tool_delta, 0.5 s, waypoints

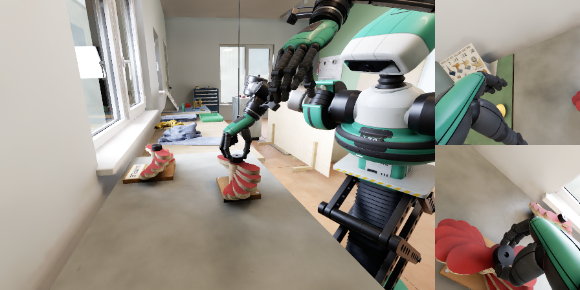R 57 239 658, 2 100 -1, -98 2 -18, 31, tips 15 21 124, 24 66 125, 6 68 126, -10 44 56, -22 42 51. L 154 30 444, 0 100 0, 84 0 55, 96, tips 15 12 123, 21 -106 124, 4 -106 125, -13 -107 122, -28 -104 102. Base. Camera 362, -1 29 96, 100 2 0

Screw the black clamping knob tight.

R498499500499499624486t504518496i499492498m500490497r500500500l500500500 L500500500500500500500 B500500500
